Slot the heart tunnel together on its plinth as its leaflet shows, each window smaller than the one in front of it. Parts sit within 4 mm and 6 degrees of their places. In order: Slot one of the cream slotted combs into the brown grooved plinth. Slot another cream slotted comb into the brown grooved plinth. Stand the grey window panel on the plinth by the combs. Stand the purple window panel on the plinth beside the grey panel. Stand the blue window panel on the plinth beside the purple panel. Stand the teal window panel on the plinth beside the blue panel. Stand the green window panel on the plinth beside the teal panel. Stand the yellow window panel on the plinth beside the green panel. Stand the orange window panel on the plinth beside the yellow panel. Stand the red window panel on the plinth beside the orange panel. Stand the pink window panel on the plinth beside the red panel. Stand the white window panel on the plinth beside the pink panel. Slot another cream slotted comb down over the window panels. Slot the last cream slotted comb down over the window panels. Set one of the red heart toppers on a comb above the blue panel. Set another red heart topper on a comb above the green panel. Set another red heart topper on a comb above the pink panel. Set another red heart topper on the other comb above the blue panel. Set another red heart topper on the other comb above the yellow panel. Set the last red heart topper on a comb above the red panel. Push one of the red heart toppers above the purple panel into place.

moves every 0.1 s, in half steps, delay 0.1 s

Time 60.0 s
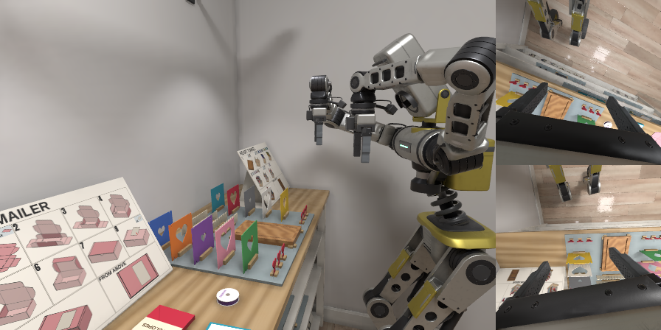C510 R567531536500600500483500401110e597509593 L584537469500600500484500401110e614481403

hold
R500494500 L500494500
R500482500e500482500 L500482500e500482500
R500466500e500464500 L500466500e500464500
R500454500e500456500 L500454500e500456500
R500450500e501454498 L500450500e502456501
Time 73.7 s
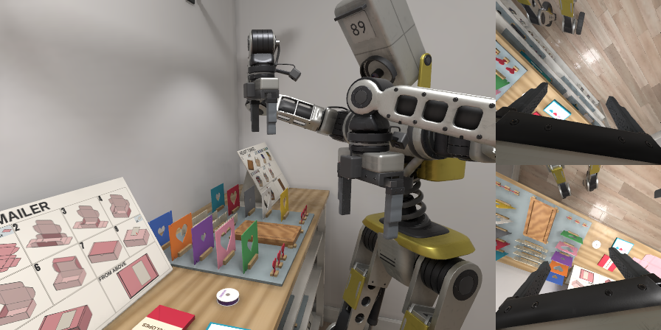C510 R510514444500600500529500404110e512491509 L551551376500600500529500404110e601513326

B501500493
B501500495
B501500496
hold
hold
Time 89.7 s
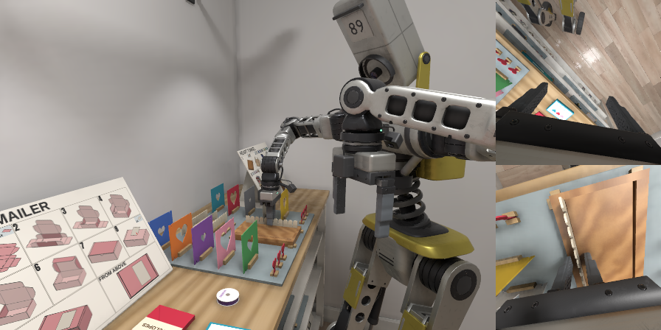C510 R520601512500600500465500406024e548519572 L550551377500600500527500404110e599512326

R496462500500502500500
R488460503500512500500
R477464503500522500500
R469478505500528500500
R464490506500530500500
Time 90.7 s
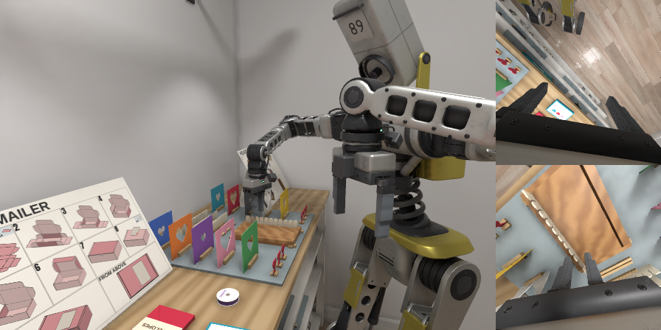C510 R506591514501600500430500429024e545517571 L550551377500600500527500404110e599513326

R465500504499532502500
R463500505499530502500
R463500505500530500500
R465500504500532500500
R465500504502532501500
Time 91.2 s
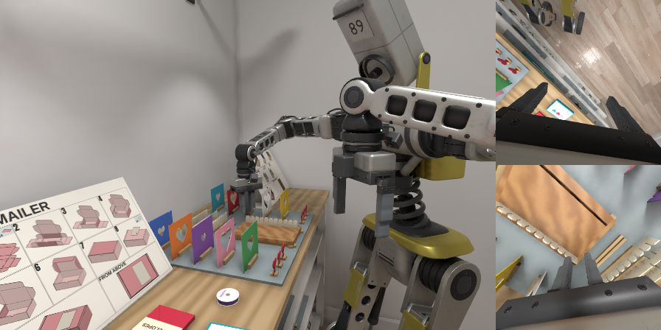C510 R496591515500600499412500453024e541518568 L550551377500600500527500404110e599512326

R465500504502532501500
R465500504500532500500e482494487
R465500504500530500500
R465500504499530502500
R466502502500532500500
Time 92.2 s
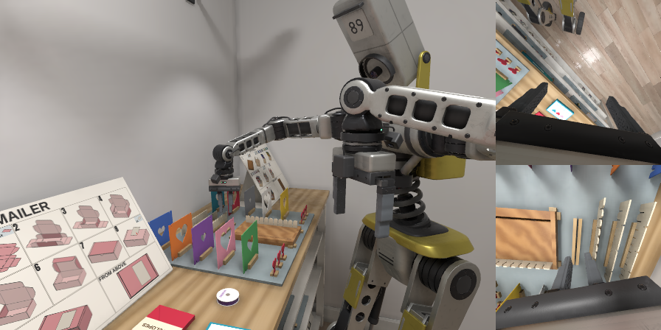C510 R477591516501600500401501512024e531519559 L550551377500600500527500404110e599512326

R464516506501530503500
R469528505502528501500
R480540504500518500500
R490546502
R498540499
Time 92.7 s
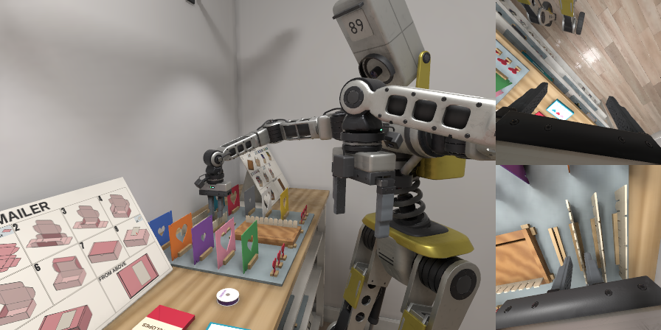C510 R469599518500600500406500535024e527523554 L550551377500600500527500404110e599512326

R500530500
R500520500
R500512500
hold
hold
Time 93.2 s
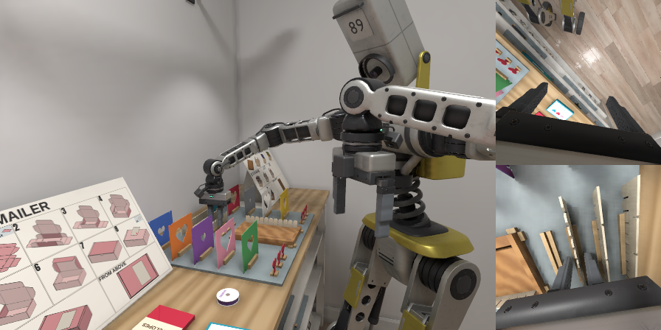C510 R469605518500600500406500535024e526525553 L550551377500600500527500404110e599512326

R500500500500500500476
hold
hold
hold
hold
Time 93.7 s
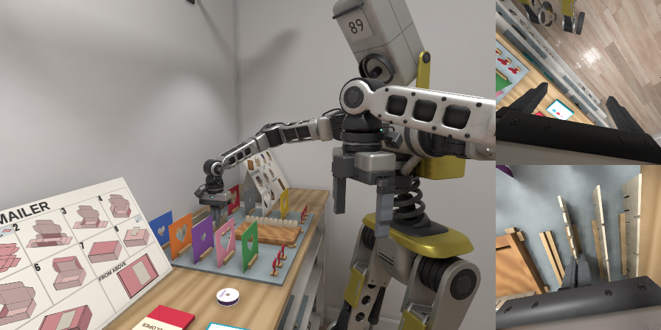C510 R469605518500600500406500535003e526525553 L550551377500600500527500404110e599512326

hold
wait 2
R500494500
R500488500
R502480501
R501474503
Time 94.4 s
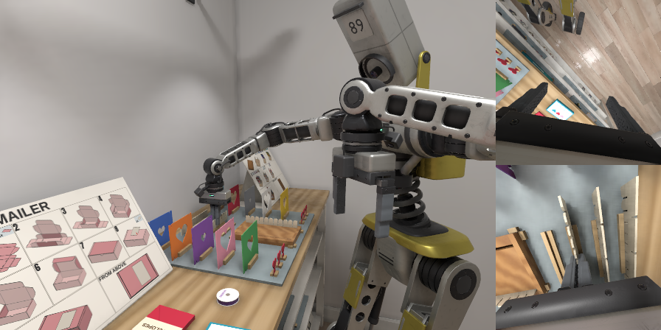C510 R469603518500600500406500535003e527524554 L550551377500600500527500404110e599512326

R497460501
R498448499
R509444495500492500500
R518448490500480500500e509474513
R524466482500472500500
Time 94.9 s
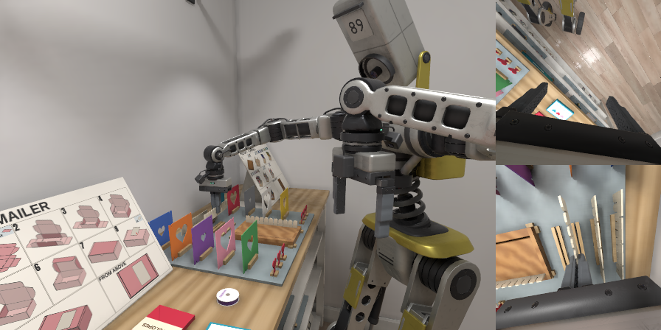C510 R471589517499600500404500528003e529518557 L550551377500600500527500404110e599512326

R530486478501468498500
R532498477501466498500
R532500477500468500500
R533500476500468500500
R533500476500466500500
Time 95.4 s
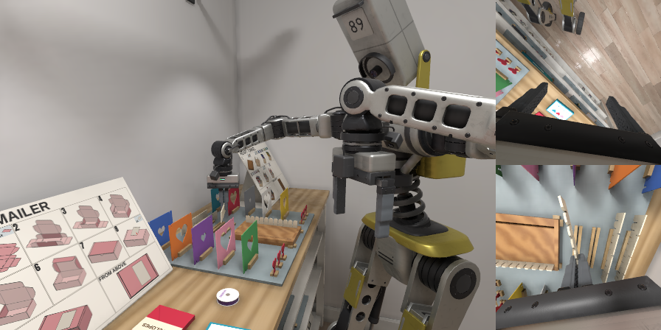C510 R479587511500600500400500500003e530517559 L550551377500600500527500404110e599512326

R533500476500466500500
R532500477498466499500
R532502479499466497500
R530502478501468498500
R531500477500468500500
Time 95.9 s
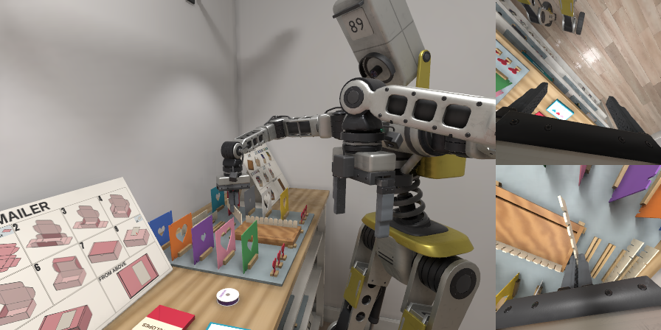C510 R488588504500600500406500465003e531518560 L550551377500600500527500404110e599512326

R531498475500466500500
R531498477500466500500
R532500477500466500500
R533500480500466500500
R532500479500468500500
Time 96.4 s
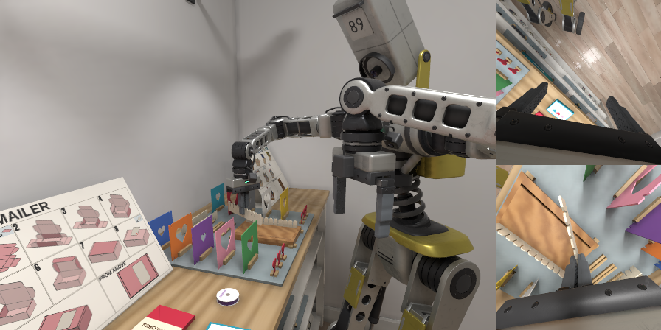C510 R497587498500600500423500436003e531518560 L550551377500600500527500404110e599512326

R532500479498468499500
R530502478499466497500e494494495
R530500478501466498500
R531498477500466500500
R532506477500466500500
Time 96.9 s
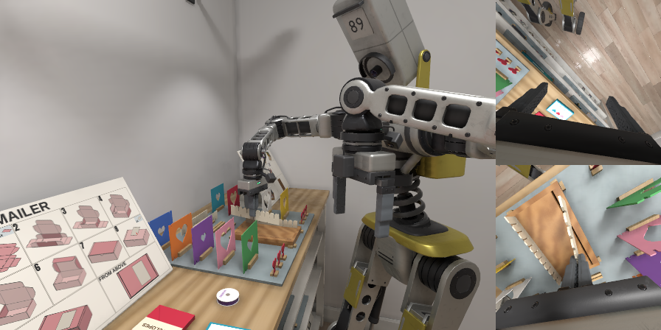C510 R506587492500600500448500415003e530517558 L550551377500600500527500404110e599512326

R530516478500468500500
R523528484501476498500
R516538490501486498500
R507536494501494498500
R503528499
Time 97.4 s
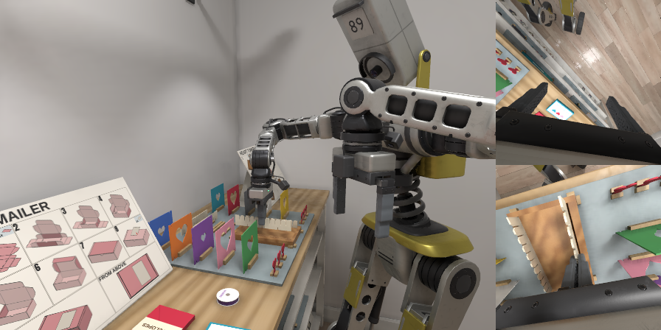C510 R511595488502600501465501406003e527521555 L550551377500600500527500404110e599512326

R500518500498500499500
R500512500496500498500
hold
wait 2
R500500500
R500504500
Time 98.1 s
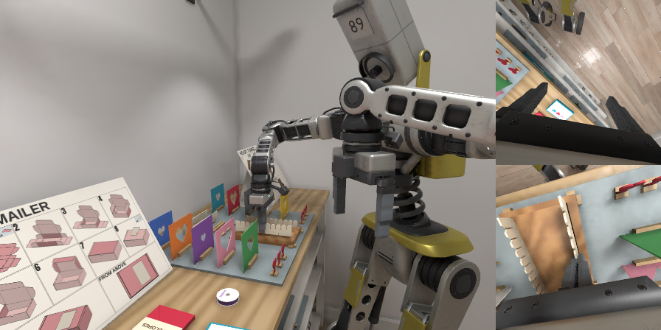C510 R511598488503600499465500406003e527522555 L550551377500600500527500404110e599512326

R500506500
R500506500498500499500
R500506500
R499506497
R499506497
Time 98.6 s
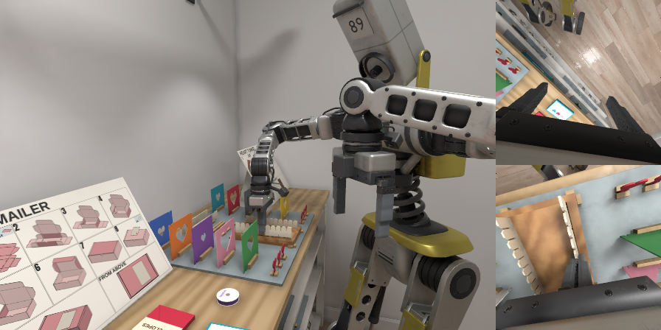C510 R511600488503600499465500406003e527523555 L550551377500600500527500404110e599512326

hold
R500504500
R498502499500500500500
R498502499
hold
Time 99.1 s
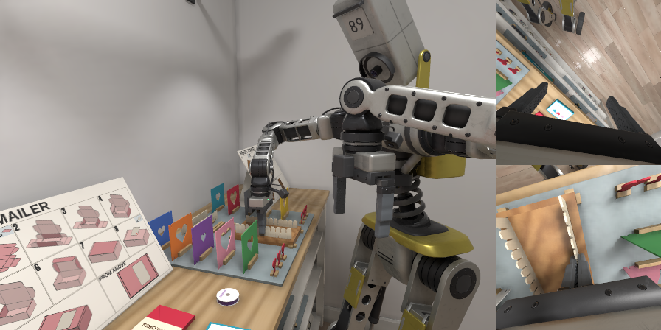C510 R511600488503600499465500406003e527523555 L550551377500600500527500404110e599512326

R498500499499500502500
R500500500
R500502500501500503500
R500504500501500503500
R500506500501500503500
R500510500
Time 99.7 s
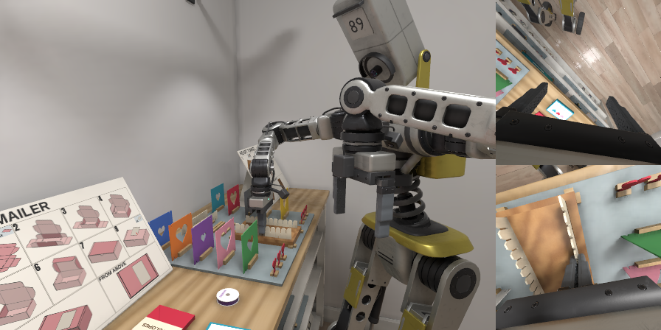C510 R511601488502600499465500406003e527523555 L550551377500600500527500404110e599512326

R500512500
R502512501
R502510501
R500512500501500503500
R500500500500500500500
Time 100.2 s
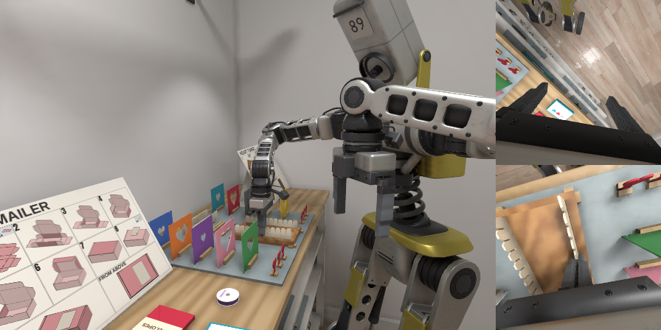C510 R511601488501600499465500406003e527523555 L550551377500600500527500404110e599512326

hold
hold
hold
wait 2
R502500501502500501500
R502500501501500503500
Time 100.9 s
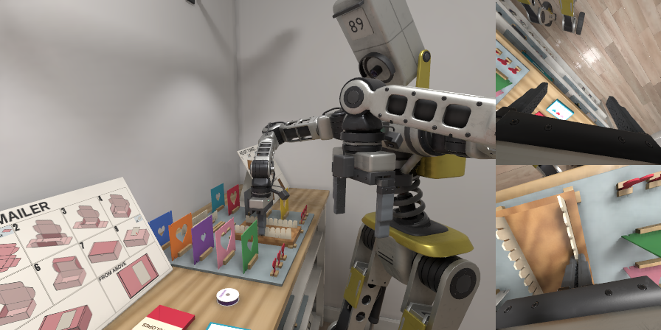C510 R511601488501600500465500406003e527523555 L550551377500600500527500404110e599512326

hold
hold
R497502501
hold
R497504501503500503500
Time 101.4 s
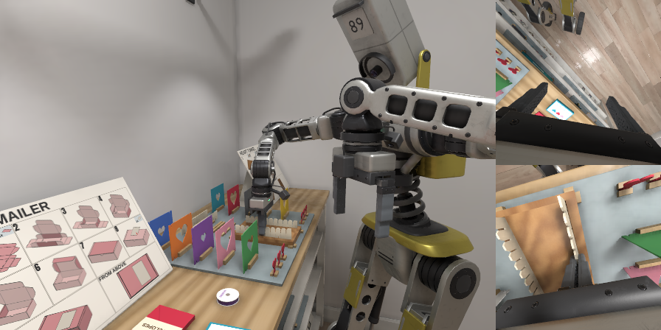C510 R511601488501600499465500406003e527523555 L550551377500600500527500404110e599512326

R498504499502500505500
R498506499501500507500
R498508499503500508500
R500508500
R500510500502500505500
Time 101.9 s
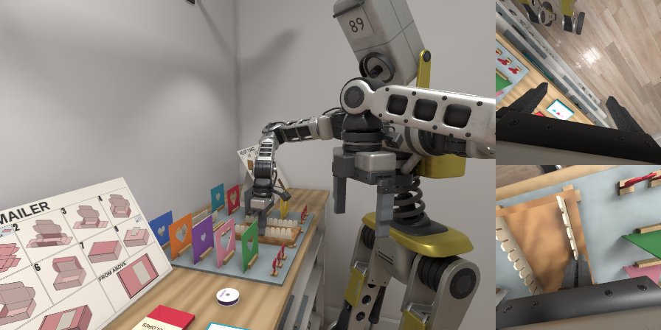C510 R511601488497600501465500406003e527524554 L550551377500600500527500404110e599512326

hold
R500500500500500500500
R500500500500500500500
hold
hold
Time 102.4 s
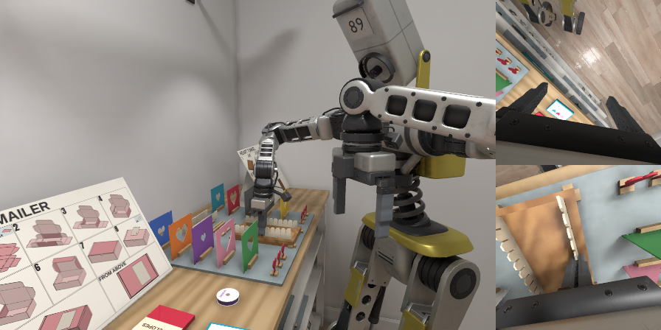C510 R511601488496600501465500406003e527524554 L550551377500600500527500404110e599512326

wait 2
R500498500501500503500
R500496500502500505500
R497496501502500505500
R497498501
R498498499501500503500
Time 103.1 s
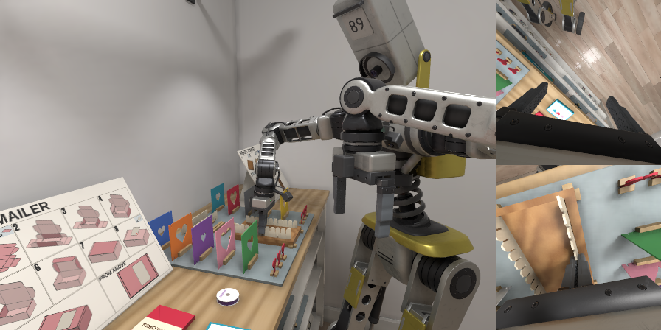C510 R511601488493600502465500406003e527524554 L550551377500600500527500404110e599512326

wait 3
R500500500
R500502500
R499506502499500502500
R499506502
R500506500502500501500
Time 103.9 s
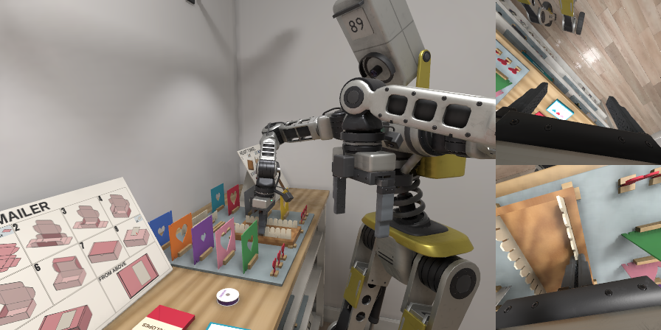C510 R511601488492600502465499406003e527524555 L550551377500600500527500404110e599512326

R500508500
R499508502
R500506500
R500504500
R500504500
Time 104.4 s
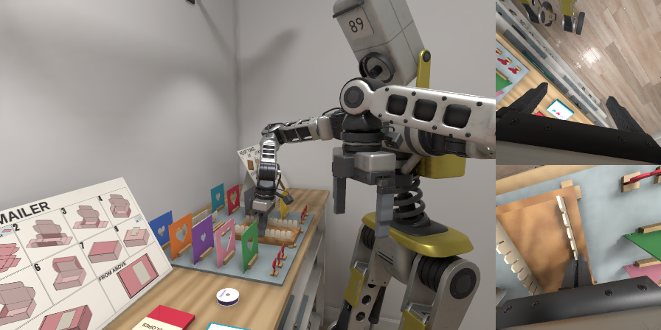C510 R511603488492600503465500406003e527525554 L550551377500600500527500404110e599512326

hold
hold
R500500500
hold
hold
hold
R500500500500500500521
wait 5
R500498500
R500494500
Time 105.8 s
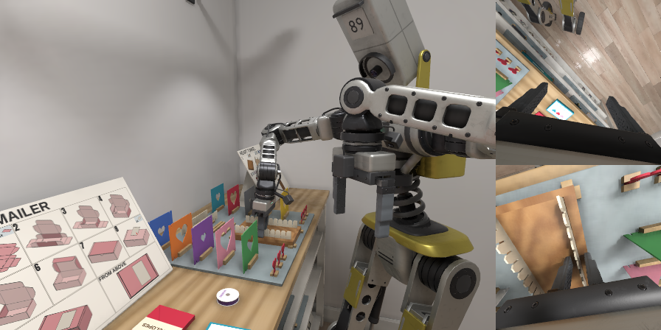C510 R511603488492600503465500406024e527525554 L550551377500600500527500404110e599512326

R501484498499500497500
R503470499496500494500
R504456502497502492500
R500448509497510492500
R496448518497518492500
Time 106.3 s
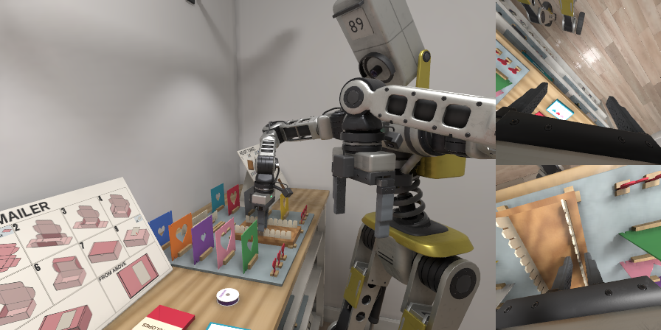C510 R511596488495600502464500407024e528522556 L550551377500600500527500404110e599512326

R495460526498526495500
R493474530502532496500
R491482533501534498500
R490486535501534498500
R490488535503532499500
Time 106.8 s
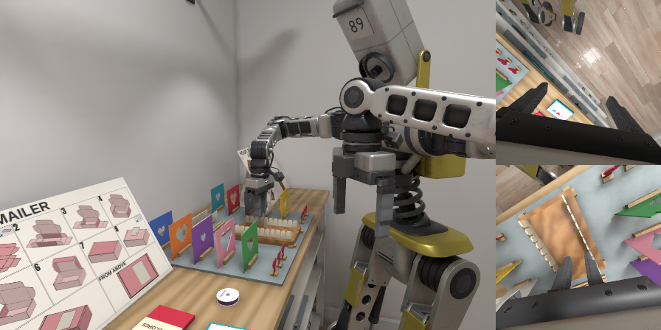C510 R509586496500600501439501421024e535517563 L550551377500600500527500404110e599512326

R489490533502532501500
R490490531500534500500
R491488533501534498500
R491488533503532499500
R491488533502532501500
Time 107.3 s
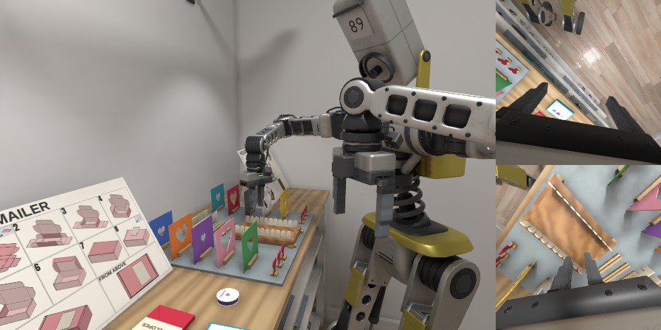C510 R507582506501600502417502444024e540516568 L550551377500600500527500404110e599512326

R490488535500532500500
R492488536501532498500
R491490533501534498500
R489490533503534499500
R491488533503532499500
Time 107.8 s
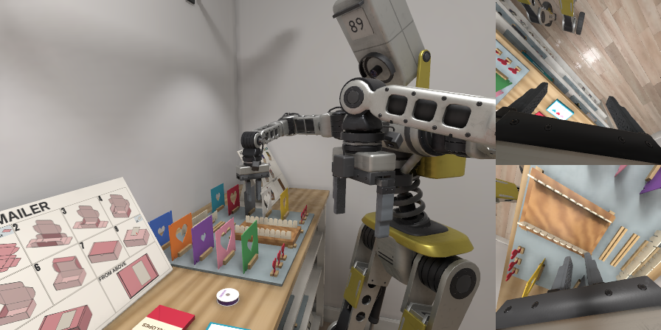C510 R504579515503600502404503473024e546515571 L550551377500600500527500404110e599512326

R491488533500532500500
R491488533500532500500
R491488533501534498500
R491488533501534498500
R493488534503532499500
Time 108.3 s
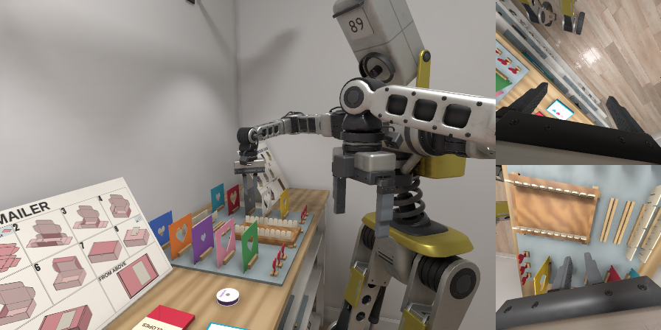C510 R502576525504600502400504505024e551514574 L550551377500600500527500404110e599512326

R492490536502532501500
R494490546500532500500
R499488564501528498500
R504490577501520498500
R508494583
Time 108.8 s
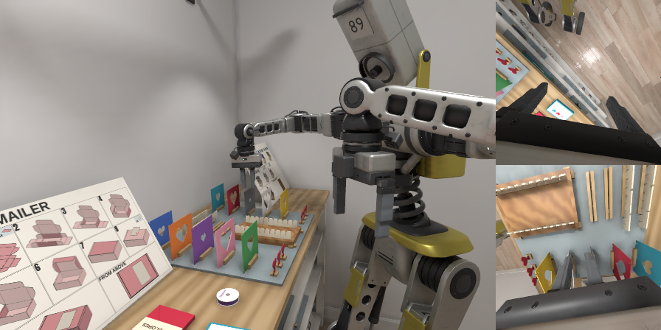C510 R500573539506600501406505533024e559513577 L550551377500600500527500404110e599512326

R510502584
R508514583
R506528569e528504506
R504544539
R500548515
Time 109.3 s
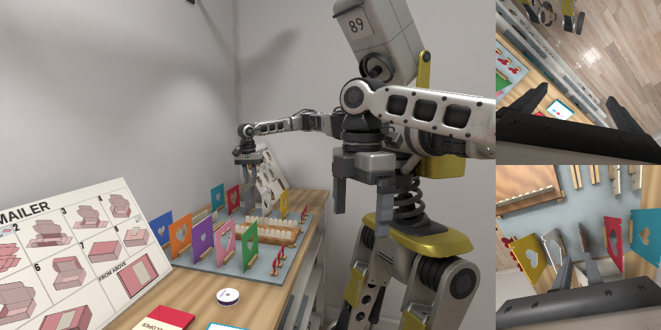C510 R502577559506600501406505535024e568513579 L550551377500600500527500404110e599513326

R498542504
R500532500500500504500
R498520499499500511500
R496510500499502513500
hold
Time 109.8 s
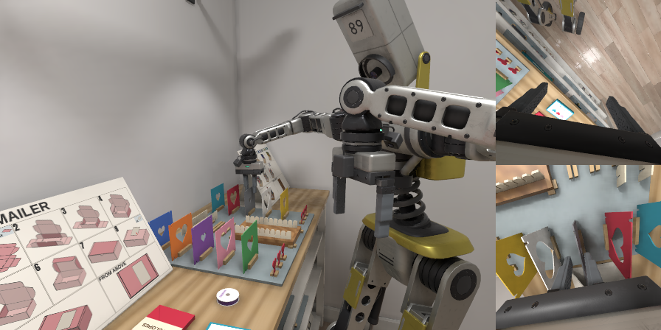C510 R502586560501600501406501535024e569512580 L550551377500600500527500404110e599512326

R500502500499500502500
hold
hold
R500500500500500500476
hold
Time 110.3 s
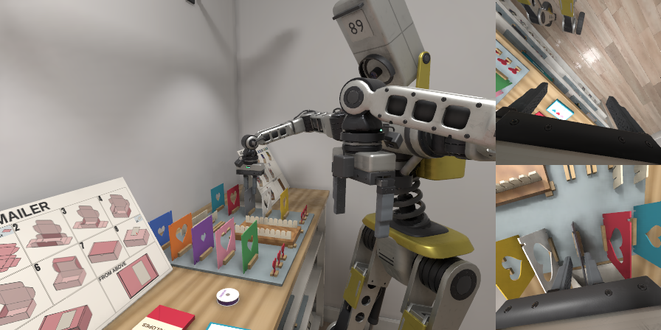C510 R502586560499600500406499535022e569512580 L550551377500600500527500404110e599512326

hold
hold
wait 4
R500494500
R498488499
R498480499
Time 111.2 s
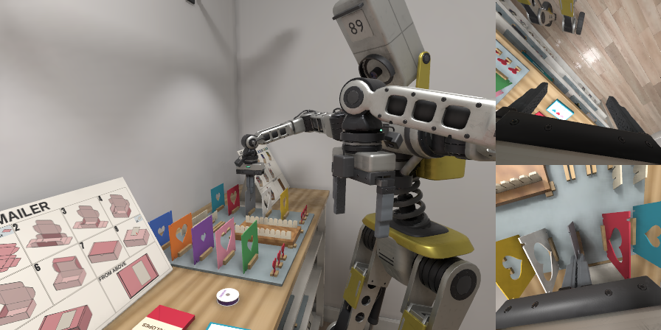C510 R502585560499600500406499535001e569512580 L550551377500600500527500404110e599512326

R500470500
R500456500
R498448495
R489448471
R478456443
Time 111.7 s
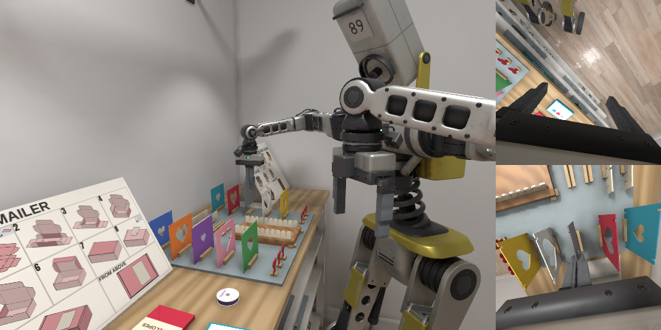C510 R501573558499600500406499535001e569512580 L550551377500600500527500404110e599512326

R472476428
R472492421
R472500421
R472500421
R476502418
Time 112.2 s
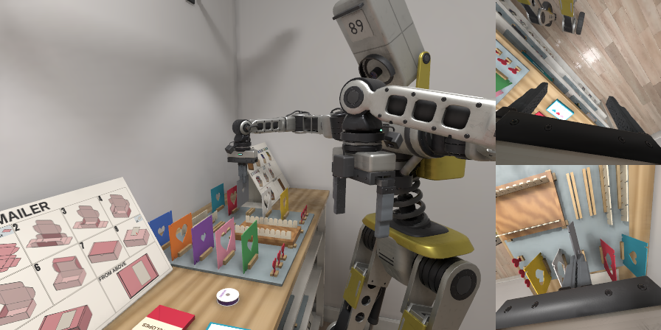C510 R493570536499600500406499535001e554514575 L550551377500600500527500404110e599512326

R485502418
R503500418
R516498417
R522500429498500499500e467498480
R521502444
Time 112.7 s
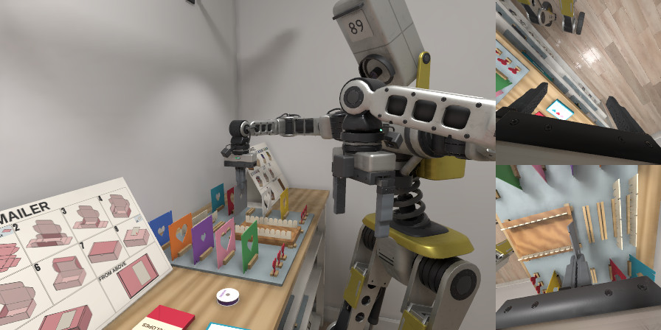C510 R494570514499600500406499535001e542516569 L550551377500600500527500404110e599512326

R514504460
R508510473
R504512486
R503510495
hold
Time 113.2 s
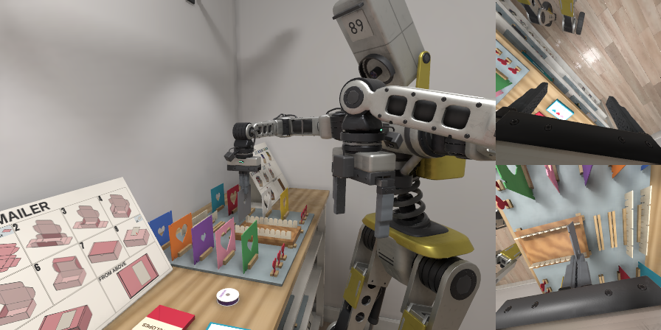C510 R497572508499600500406500535001e539517566 L550551377500600500527500404110e599512326

R500502500
hold
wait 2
R497504501
R497510501
R500512500501500498500
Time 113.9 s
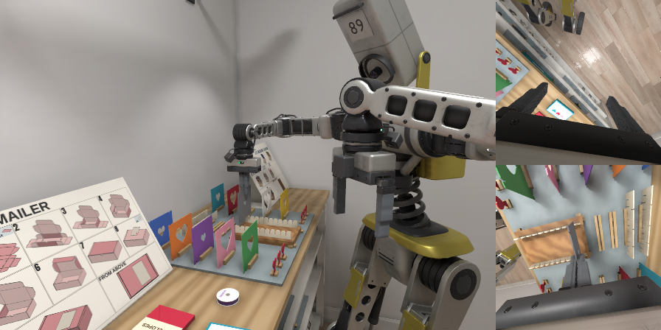C510 R496573508499600500406500535001e539517566 L550551377500600500527500404110e599512326

R500510500
R500510500
R500512500
R500512500
R498510499
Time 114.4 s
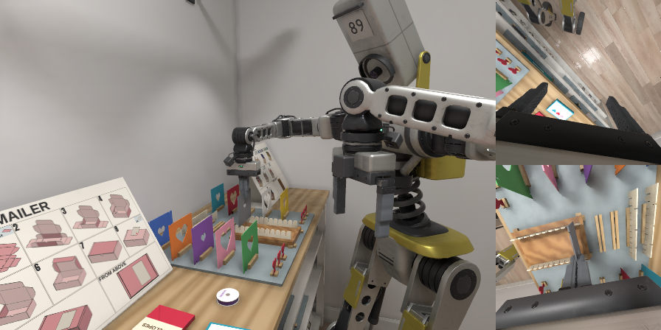C510 R496576508500600500406500535001e538518566 L550551377500600500527500404110e599512326

R498510499
R501510498
R503510499
R500512500
R500510500
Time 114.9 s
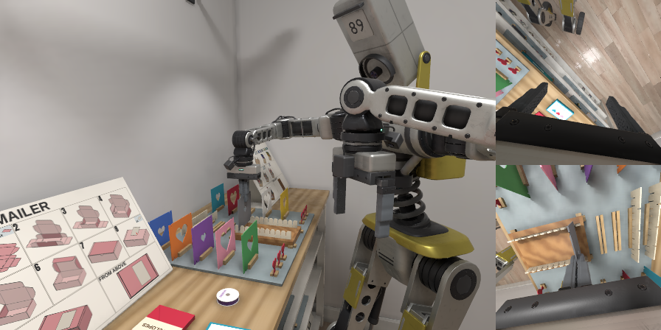C510 R496579507500600500406500535001e538519566 L550551377500600500527500404110e599512326

R500510500
R500510500
R498506499
R498504499
R500506500
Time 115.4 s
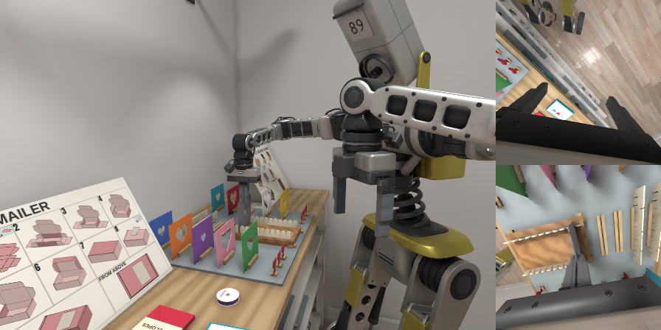C510 R496581507500600500406500535001e538519566 L550551377500600500527500404110e599512326

hold
R500506500502500501500
hold
hold
R500500500500500500500
hold
